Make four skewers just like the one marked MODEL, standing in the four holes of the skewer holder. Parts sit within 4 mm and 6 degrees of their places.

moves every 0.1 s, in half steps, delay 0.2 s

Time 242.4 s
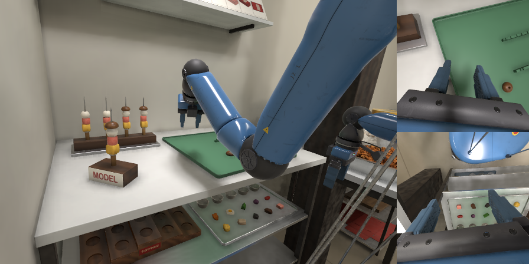C515 R624575410496600506421500438094e670518339 L499540438496582557600500506046e538532346

L589530497500520500500
L592528499501520498500
L594530500500520497500
L587530500500518500500
L575530498500516500500
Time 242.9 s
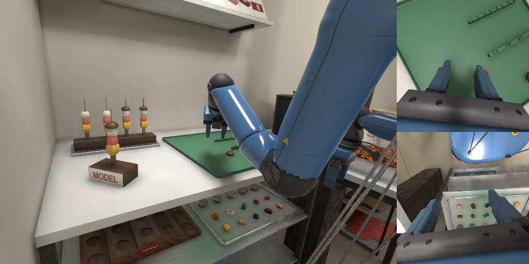C515 R624575410496600506421500438094e670518339 L525549438507582557599500487046e547535338

L550534500501510498500
L521538500
L506538500500502500500
L500534500
L499526502
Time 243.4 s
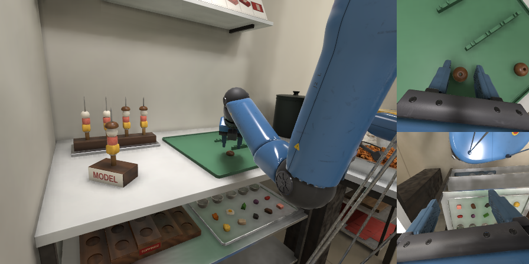C515 R624575410495600506421500438094e670518339 L536558438512582556598500479046e551536333

L499516502
L500508500
hold
hold
hold
